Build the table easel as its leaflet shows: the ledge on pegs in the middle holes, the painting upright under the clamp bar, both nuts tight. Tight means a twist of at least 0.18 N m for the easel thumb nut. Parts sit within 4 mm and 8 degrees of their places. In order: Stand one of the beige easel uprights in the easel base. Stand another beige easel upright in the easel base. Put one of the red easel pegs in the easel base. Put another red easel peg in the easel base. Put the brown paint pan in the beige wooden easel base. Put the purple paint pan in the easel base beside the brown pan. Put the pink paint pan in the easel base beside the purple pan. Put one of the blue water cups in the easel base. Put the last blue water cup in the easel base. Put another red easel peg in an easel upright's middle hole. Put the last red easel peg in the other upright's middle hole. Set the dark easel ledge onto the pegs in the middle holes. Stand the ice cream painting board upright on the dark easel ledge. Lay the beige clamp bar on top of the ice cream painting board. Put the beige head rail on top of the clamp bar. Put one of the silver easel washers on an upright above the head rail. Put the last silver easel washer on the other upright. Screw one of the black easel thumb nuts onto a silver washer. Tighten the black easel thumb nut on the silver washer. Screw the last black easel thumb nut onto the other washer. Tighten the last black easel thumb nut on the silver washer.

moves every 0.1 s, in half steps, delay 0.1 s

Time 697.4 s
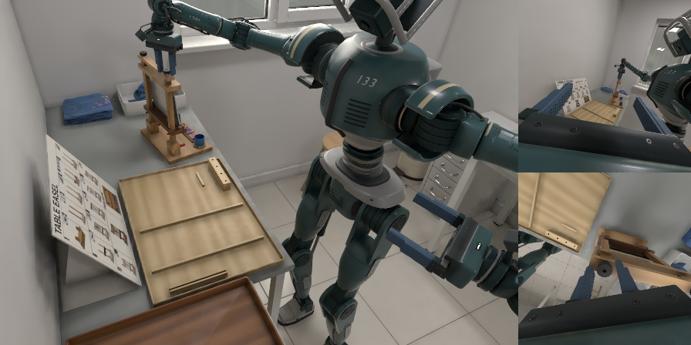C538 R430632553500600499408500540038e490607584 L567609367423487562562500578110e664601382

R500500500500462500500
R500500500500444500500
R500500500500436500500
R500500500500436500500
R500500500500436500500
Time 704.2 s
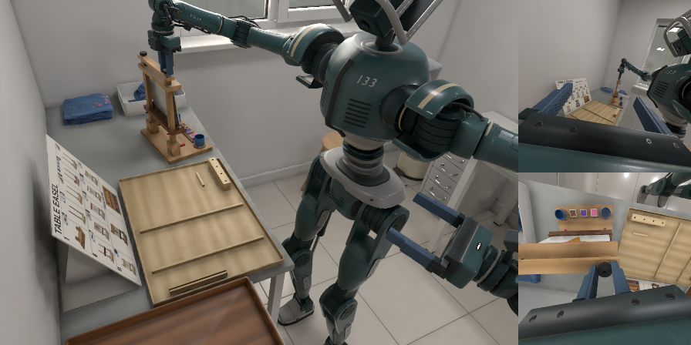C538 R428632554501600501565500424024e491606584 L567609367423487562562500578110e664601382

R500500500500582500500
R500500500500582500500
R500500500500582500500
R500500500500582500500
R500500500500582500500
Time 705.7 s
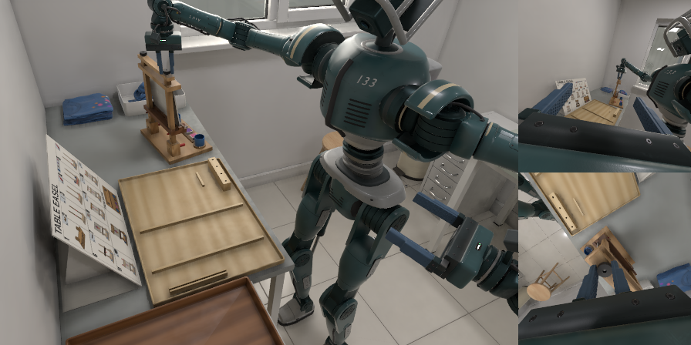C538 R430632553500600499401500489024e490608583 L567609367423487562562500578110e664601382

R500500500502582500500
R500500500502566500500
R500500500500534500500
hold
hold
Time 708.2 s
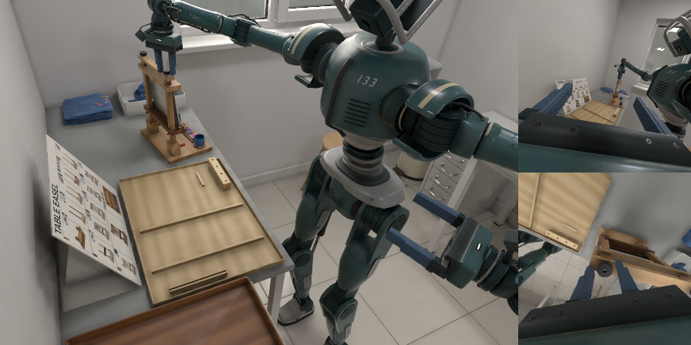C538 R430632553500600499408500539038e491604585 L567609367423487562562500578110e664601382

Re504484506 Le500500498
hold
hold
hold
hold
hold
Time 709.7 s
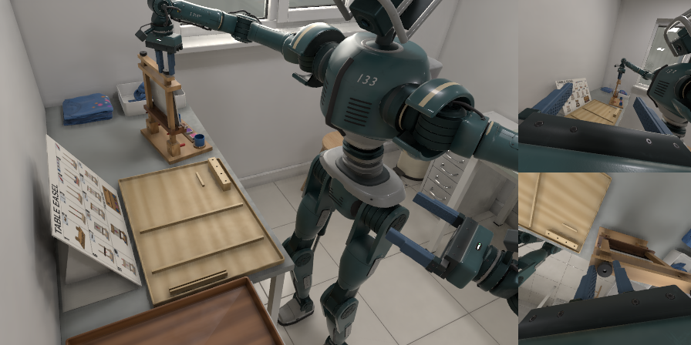C538 R430632553500600499408500539026e492602585 L567609367423487562562500578110e664601382

R500500500500500500496
hold
R500500500500500500496
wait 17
R500500500500500500515
R500500500500500500514
hold
hold
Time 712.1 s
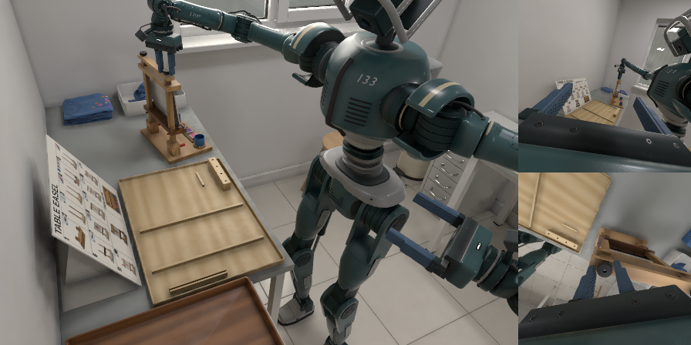C538 R430632553500600499408500539038e492602585 L567609367423487562562500578110e664601382

hold
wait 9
R500500500500486500500
R500500500500462500500
R500500500500444500500
R500500500500436500500
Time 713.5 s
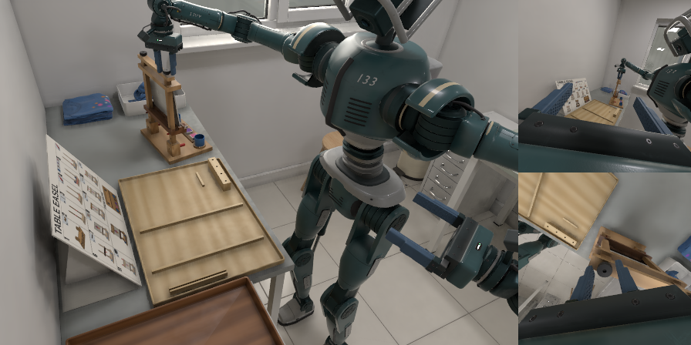C538 R430632553500600499401500517038e492602585 L567609367423487562562500578110e664601382

R500500500500436500500
R500500500500436500500
R500500500500436500500
R500500500500436500500
R500500500500436500500
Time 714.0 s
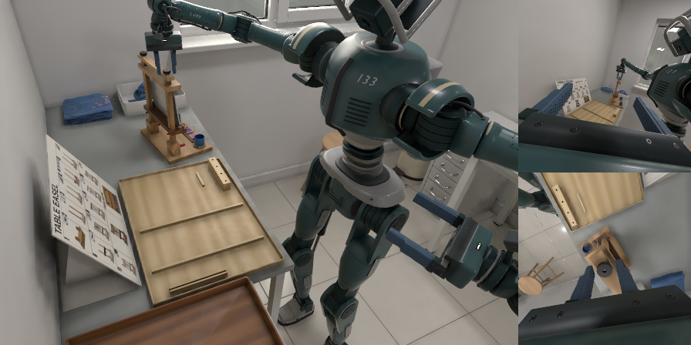C538 R430632554501600499409500459038e492602585 L567609367423487562562500578110e664601382

R500500500500436500500
R500500500500436500500
R500500500500436500500
R500500500498436500500
R500500500498438500500
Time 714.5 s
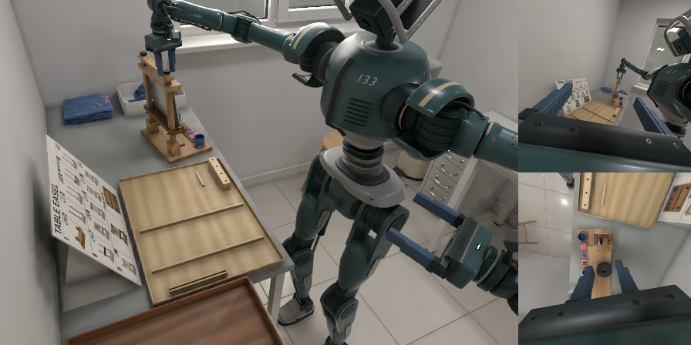C538 R429632554501600500441500419038e492602585 L567609367423487562562500578110e664601382

R500500502500438500500
R500500502500436500500
R500500500500436500500
R500500500500436500500
R500500500500436500500
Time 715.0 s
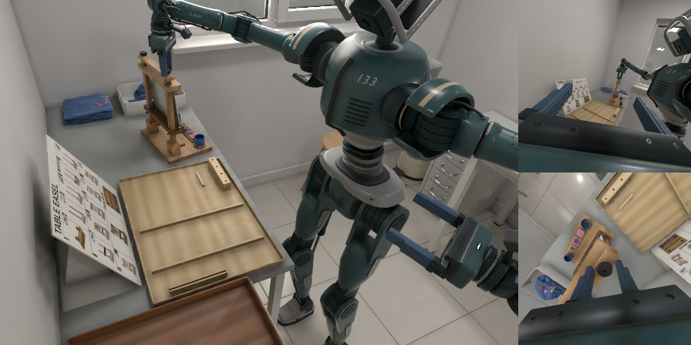C538 R429632555501600500501500400038e492602585 L567609367423487562562500578110e664601382

R500500500500436500500
R500500498500436500500
R500500498500436500500
R500500500498436500500
R500500502498436500500
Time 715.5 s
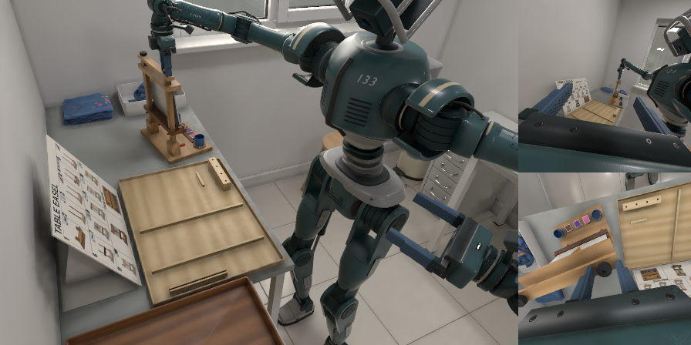C538 R428632554501600500556500417038e492602585 L567609367423487562562500578110e664601382

R500500502500438500500
R500500500500438500500
R500500498500436500500
R500500498500450500500
R500500500500474500500
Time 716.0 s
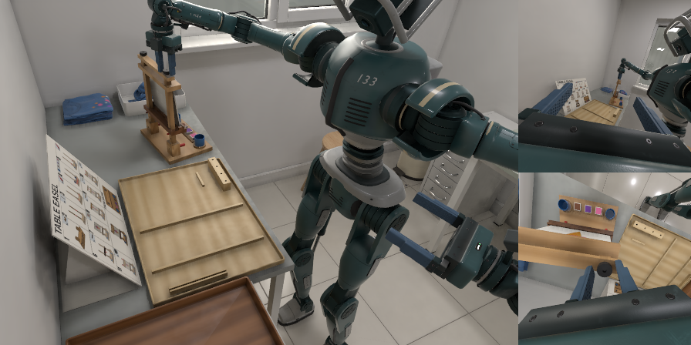C538 R428632554501600501591499458038e492602585 L567609367423487562562500578110e664601382

hold
hold
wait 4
R500500498500500500496
hold
R500500500500500500496
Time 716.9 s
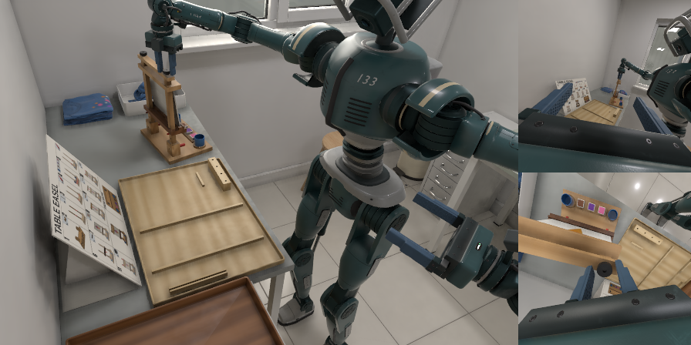C538 R428632554501600501592499461035e492602585 L567609367423487562562500578110e664601382

hold
R500500500500500500496
hold
R500500500500500500496
hold
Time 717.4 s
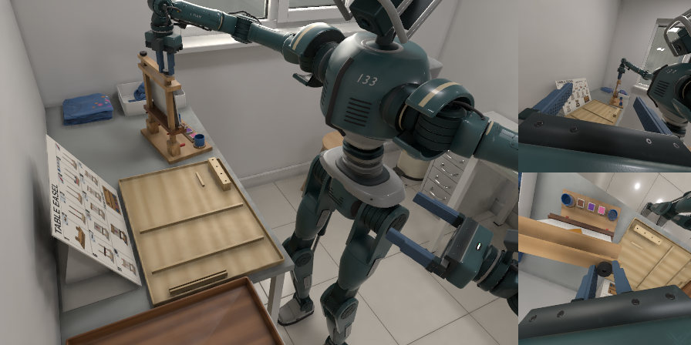C538 R427632554501600501592499461025e492602585 L567609367423487562562500578110e664601382

R500500500500500500496
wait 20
R500500500500508500500
R500500500500520500500
R500500500500528500500
R500500500500532500500
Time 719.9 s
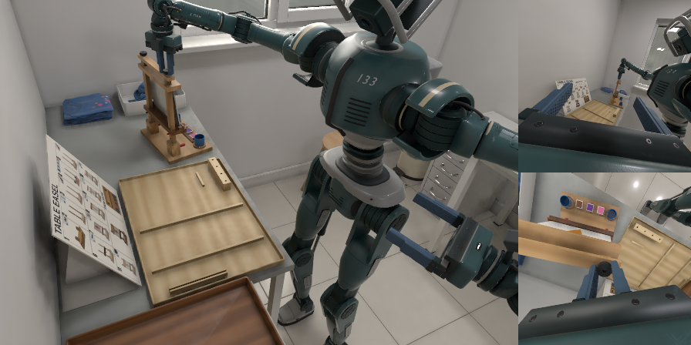C538 R428632554501600501589499455024e492602585 L567609367423487562562500578110e664601382

R500500500500532500500
R500500500500532500500
R500500500500532500500
R500500500500532500500
R500500500500532500500
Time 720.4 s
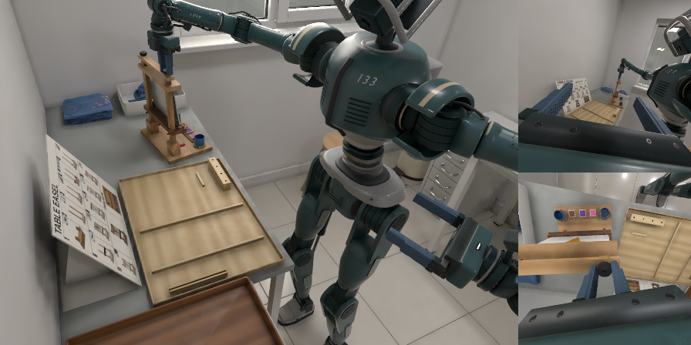C538 R428633554501600500571499429024e492602585 L567609367423487562562500578110e664601382

R500500500500532500500
R500500500500532500500
R500500500502532500500
R500500500502532500500
R500500500500530502500
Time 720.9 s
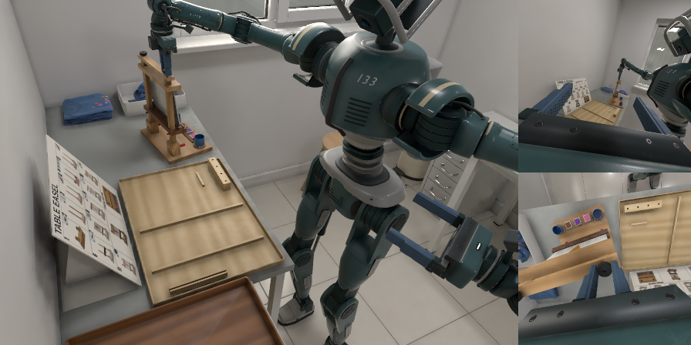C538 R428633554502600500547500412024e491603585 L567609367423487562562500578110e664601382

R500500500500530502500
R500500500500532500500
R500500500500532500500
R500500500500532500500
R500500500500524500500
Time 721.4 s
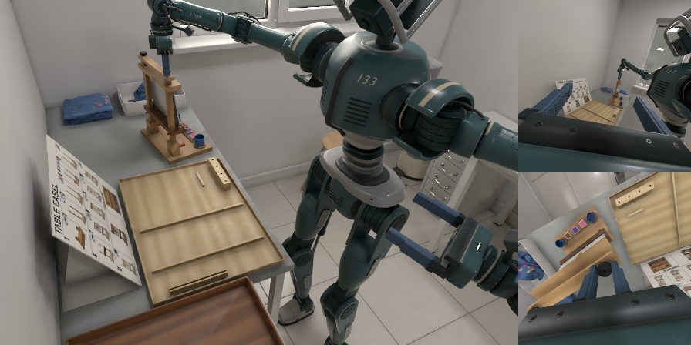C538 R428633554501600500520500402024e492603585 L567609367423487562562500578110e664601382

R500500500500512500500
hold
hold
R500500500500506500506
R500500500500532500500
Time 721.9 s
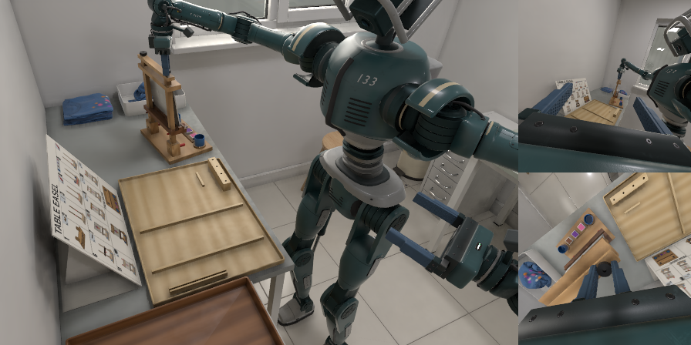C538 R428633555501600500512499401024e492603585 L567609367423487562562500578110e664601382

R500500500502558500500
R500500500502574500500
R500500500500576500500
R500500500500576500500
R500500500500576500500
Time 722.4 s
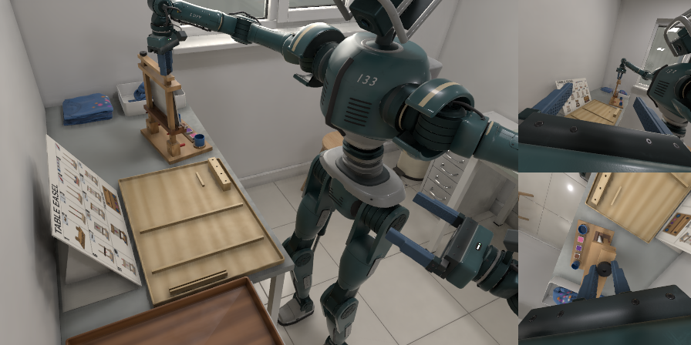C538 R429633554501600499451500413024e492603585 L567609367423487562562500578110e664601382

R500500500500576500500
R502500500500578500500
R502500500500578500500
R500500500500576500500
R500500500500576498500
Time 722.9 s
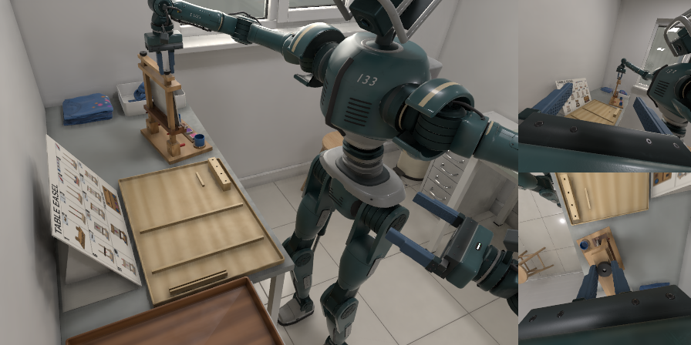C538 R430633554500600499406500465024e492603585 L567609367423487562562500578110e664601382

R500500500500576498500
R500500500502578500500
R502500500502578500500
R502500500500572500500
R500500500500544500500
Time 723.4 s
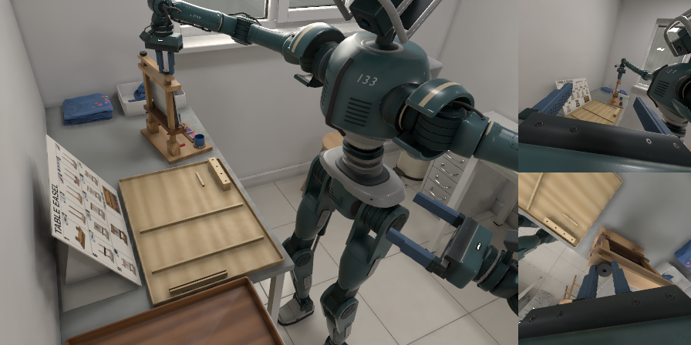C538 R430633553500600499405500532024e492603585 L567609367423487562562500578110e664601382

R500500500500518500500
hold
hold
R500500500500500500515
R500500500500500500514
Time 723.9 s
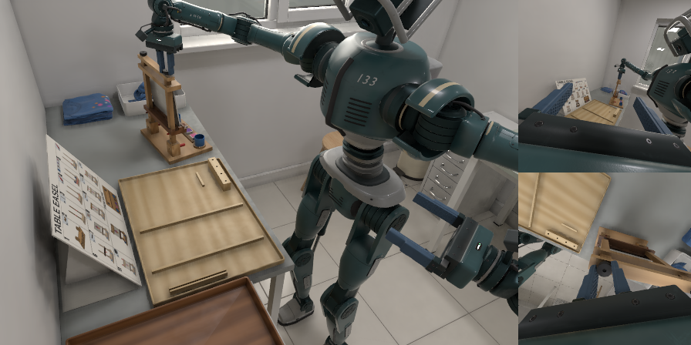C538 R430633553500600499408500540025e492603585 L567609367423487562562500578110e664601382

hold
hold
hold
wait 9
R500500500500486500500
R500500500500462500500
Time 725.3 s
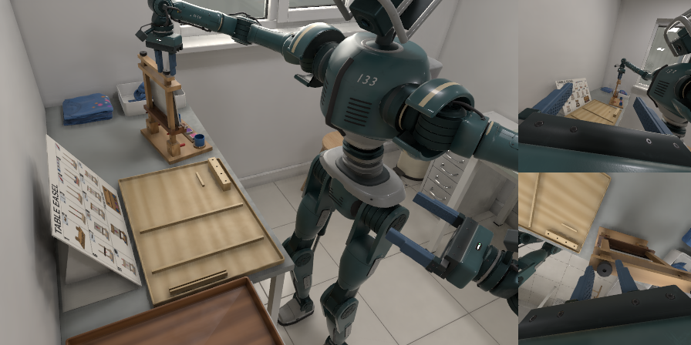C538 R430633553500600499408500539038e492603585 L567609367423487562562500578110e664601382

R500500500500444500500
R500500498500436500500
R500500498500436500500
R500500500500436500500
R500500500500436500500
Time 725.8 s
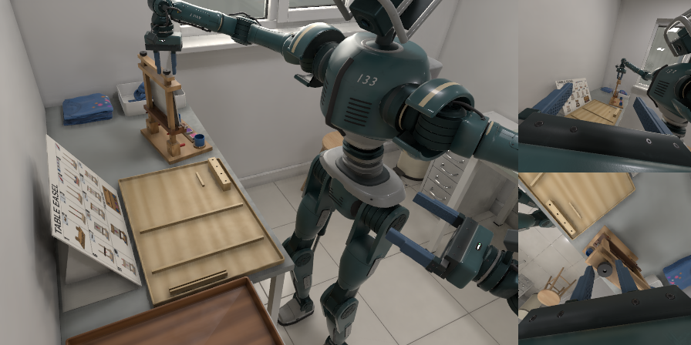C538 R430633553500600499401500488038e492604585 L567609367423487562562500578110e664601382

R500500500500436500500
R500500500500436500500
R500500500500436500500
R500500500498436500500
R500500500498436500500
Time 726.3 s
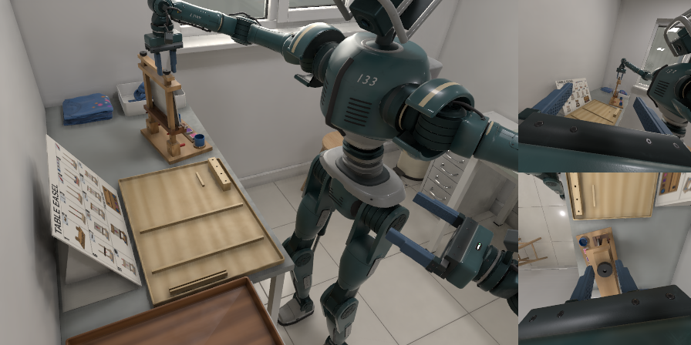C538 R430633554501600500424500435038e492604585 L567609367423487562562500578110e664601382

R498500500500438500500
R498500500500438500500
R500500498500436500500
R500500500500436500500
R500500500500436500500
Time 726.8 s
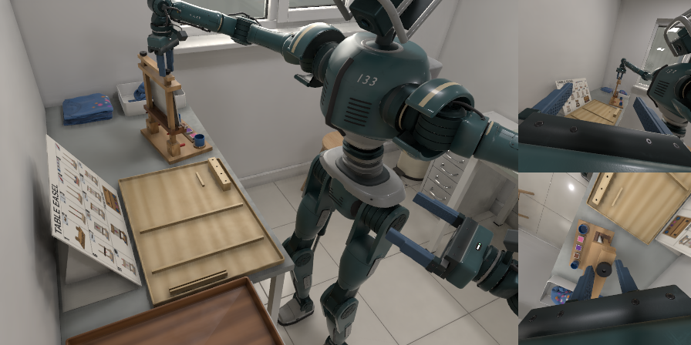C538 R429633554501600500477500403038e491604585 L567609367423487562562500578110e664601382

R500500500500436500500
R500500500500436500500
R500500502500436500500
R500500502498436500500
R500500500498436500500
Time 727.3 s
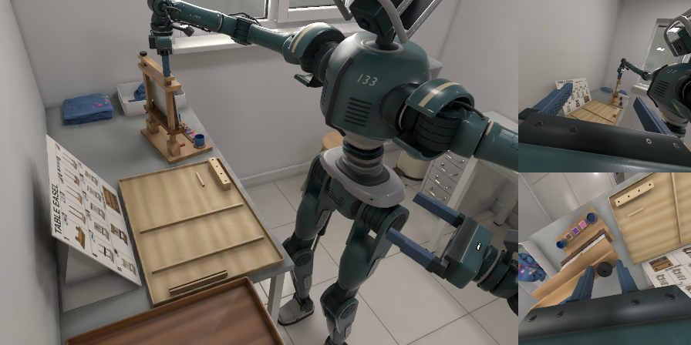C538 R428633555501600500529500404038e491604585 L567609367423487562562500578110e664601382

R500500500500438500500
R500500500500438500500
R500500500500436500500
R500500500500436500500
R500500498500436500500
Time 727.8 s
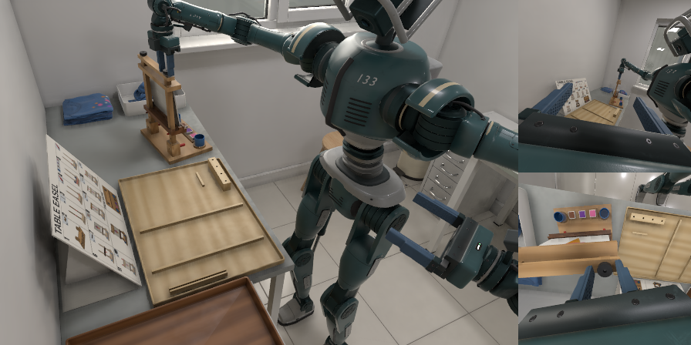C538 R428633554501600501580499441038e491604585 L567609367423487562562500578110e664601382

R502500498500450500500
R502500500500474500500
hold
hold
hold
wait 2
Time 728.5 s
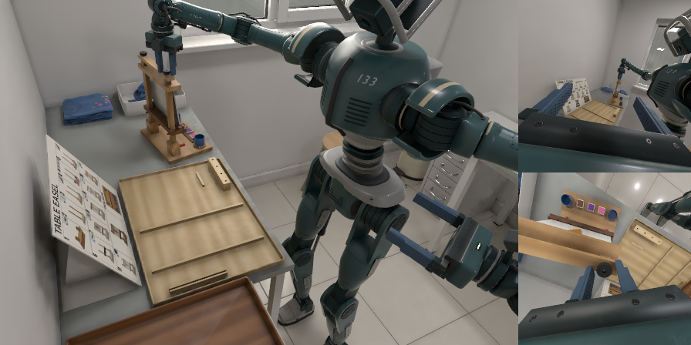C538 R428633554501600501592499461038e492603585 L567609367423487562562500578110e664601382

R498500500
hold
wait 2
R500500500498500500496
hold
R500500500500500500496
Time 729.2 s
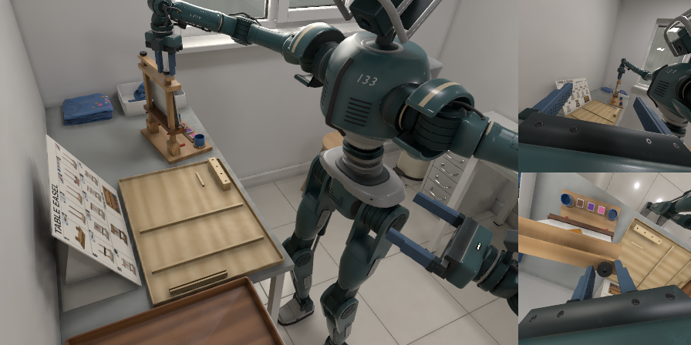C538 R427633554501600500592499460034e492604585 L567609367423487562562500578110e664601382

R500500500500500500496
R500500500500500500496
R500500502500500500496
R500500500500500500496
R500500500500500500496
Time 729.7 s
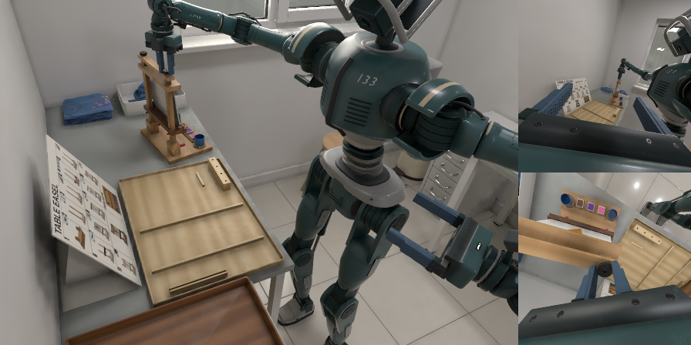C538 R427633554501600500592499460025e492604585 L567609367423487562562500578110e664601382

R500500500500500500496
hold
R500500500500500500496
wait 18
R500500500500518500500
R500500500500550500500
R500500500502574500500
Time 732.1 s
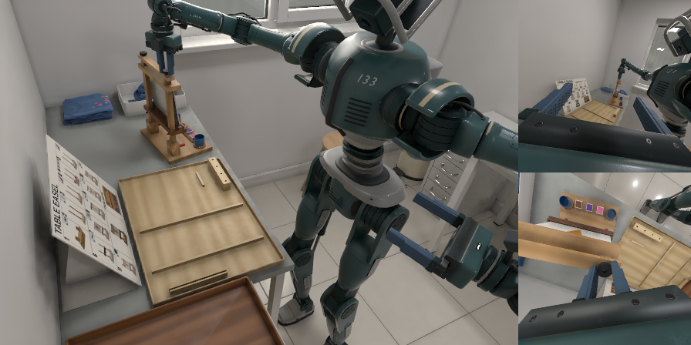C538 R428633554501600500584499446024e492604585 L567609367423487562562500578110e664601382

R500500500502582500500
R500500500500582500500
R500500500500582500500
R500500502502582500500
R500500500502582500500
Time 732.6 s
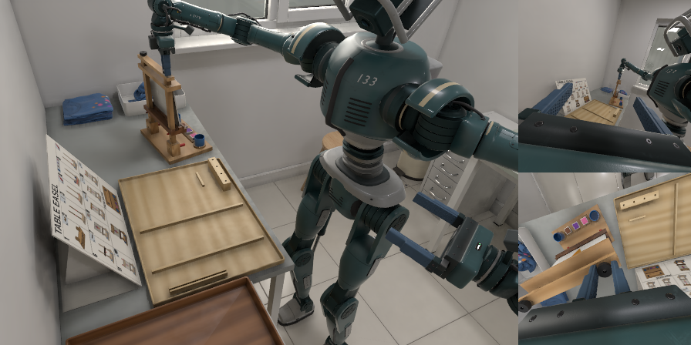C538 R428633554502600500533499406024e491604585 L567609367423487562562500578110e664601382

R500500500502582500500
R500500500500582500500
R500500502500582500500
R500500502502582500500
R500500500502582500500
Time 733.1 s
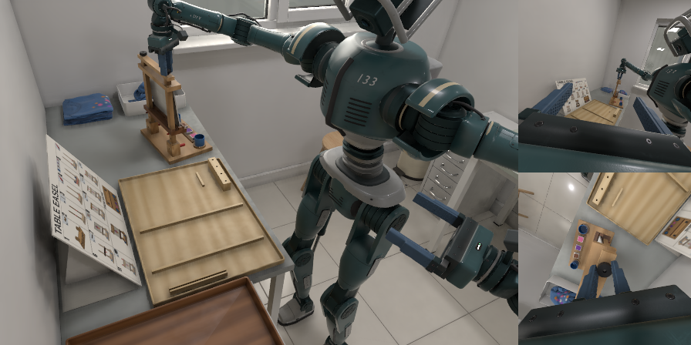C538 R429633554501600499453500412024e491604585 L567609367423487562562500578110e664601382

R500500500502582500500
R500500500500582500500
R500500500500582500500
R500500502502584500500
R500500500502584500500
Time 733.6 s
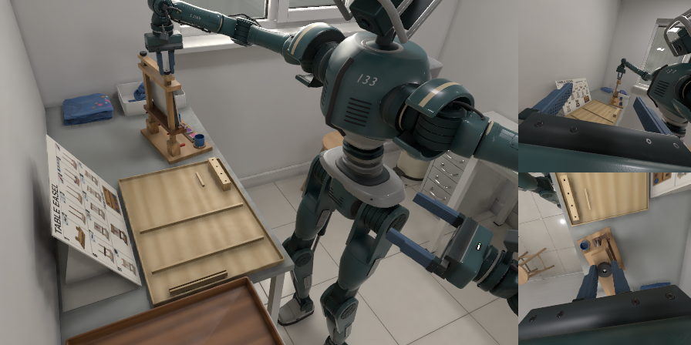C538 R430633554500600499406500467024e491605585 L567609367423487562562500578110e664601382

R500500500500582500500
R500500500500582500500
R500500500500582500500
R500500500500564500500
R500500500500532500500
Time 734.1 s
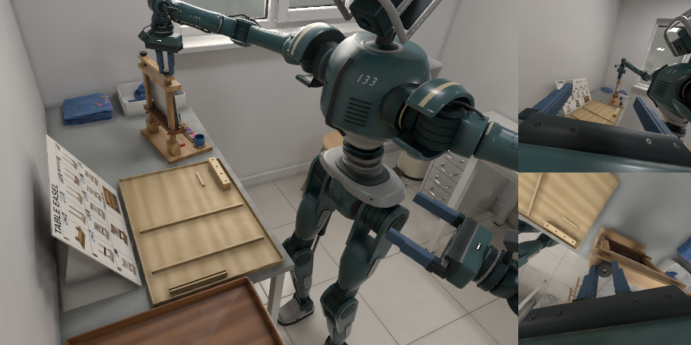C538 R430633553500600499405500532024e491605585 L567609367423487562562500578110e664601382

hold
hold
R500500500500500500514
hold
hold
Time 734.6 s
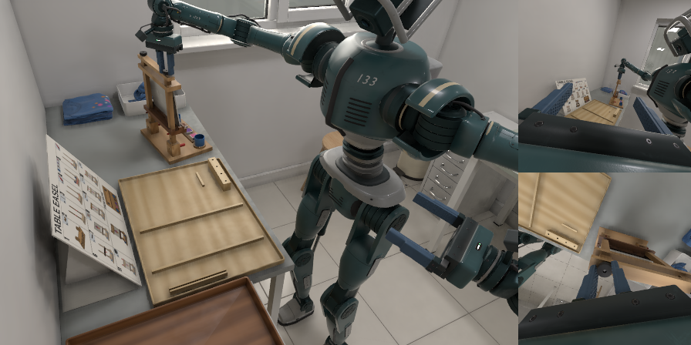C538 R430633553500600499408500540029e491605585 L567609367423487562562500578110e664601382

hold
hold
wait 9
R500500500500486500500
R500500500500462500500
R500500500500444500500
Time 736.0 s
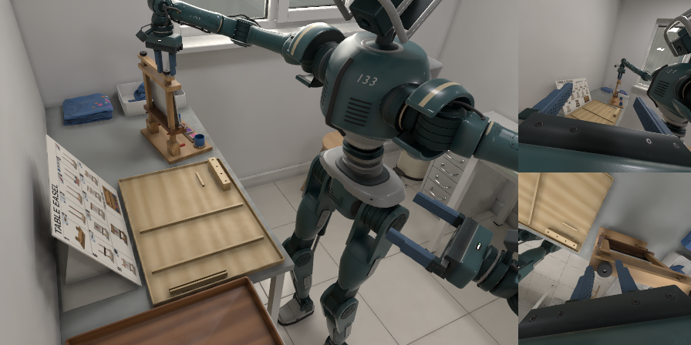C538 R430633553500600499406500533038e491605585 L567609367423487562562500578110e664601382

R500500500500436500500
R500500500500436500500
R500500500500436500500
R500500500500436500500
R500500500500436500500
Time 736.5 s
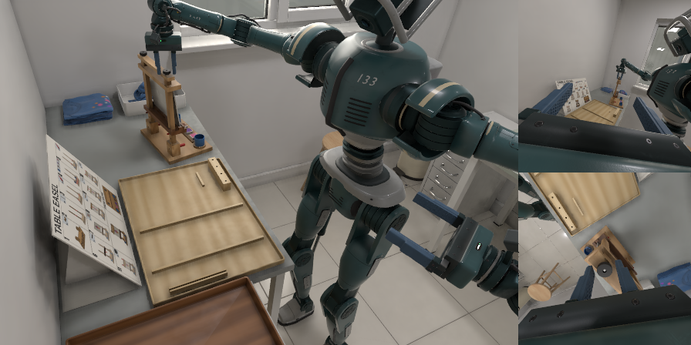C538 R430633554501600499404500471038e491605585 L567609367423487562562500578110e664601382

R500500500500436500500
R500500500498436500500
R500500500498436500500
R500500500500436500500
R500500500500438500500
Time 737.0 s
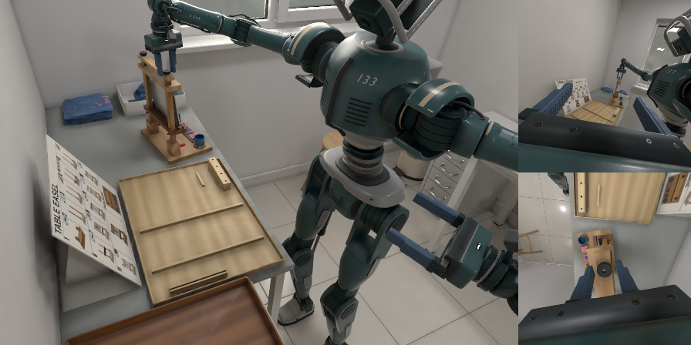C538 R430633554501600499436500423038e491605585 L567609367423487562562500578110e664601382

R498500500500438500500
R498500502500436500500
R500500500500436500500
R502500500500436500500
R500500500500436500500
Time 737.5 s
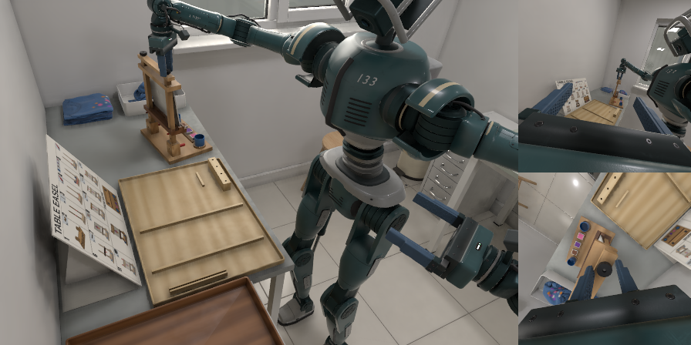C538 R429633555502600500489500401038e491605584 L567609367423487562562500578110e664601382

R500500500498436500500
R500500500498436500500
R500500500500438502500
R500500500500438502500
R500500500500436500500
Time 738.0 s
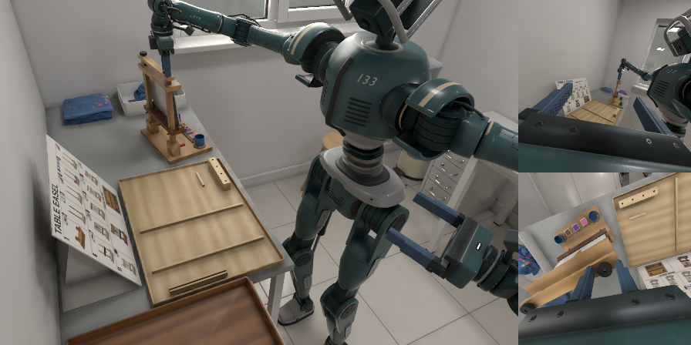C538 R428633554501600500545500411038e491605585 L567609367423487562562500578110e664601382

R500500500500436498500
R500500500500436500500
R500500500500436500500
R502500502500436500500
R500500500500450500500
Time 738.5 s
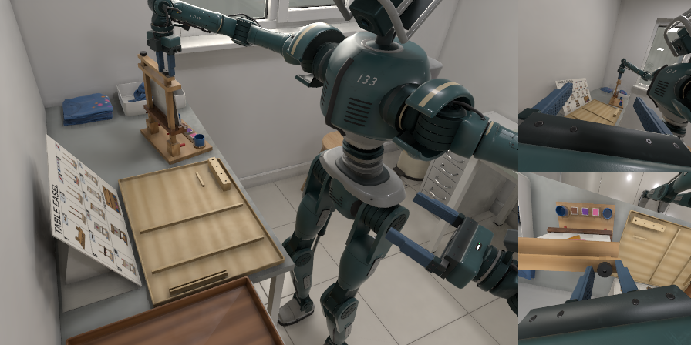C538 R428633554501600501584500446038e491605585 L567609367423487562562500578110e664601382

R500500500500476500500
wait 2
R500500500500500500500
hold
R498500498
hold
R500500500
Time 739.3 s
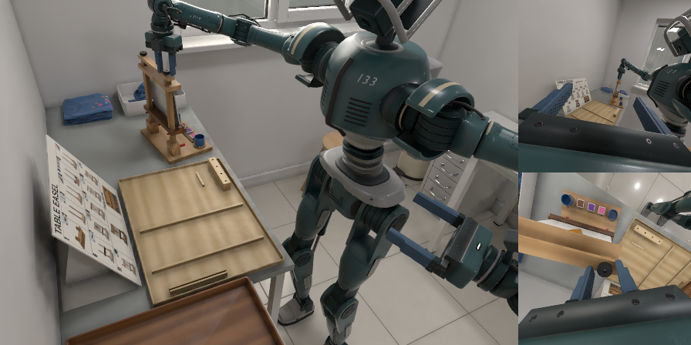C538 R427633554501600501592500461038e491605585 L567609367423487562562500578110e664601382

hold
hold
R500500500500500500496
hold
R500500500500500500496
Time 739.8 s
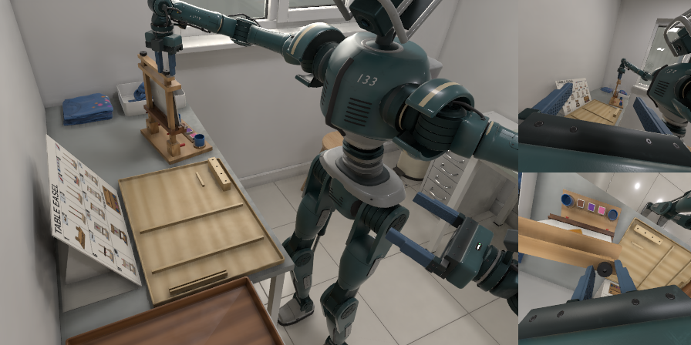C538 R427633554501600501592500460034e491605585 L567609367423487562562500578110e664601382

R500500500500500500496
R500500500500500500496
R500500500500500500496
R500500500500500500496
R500500500500500500496
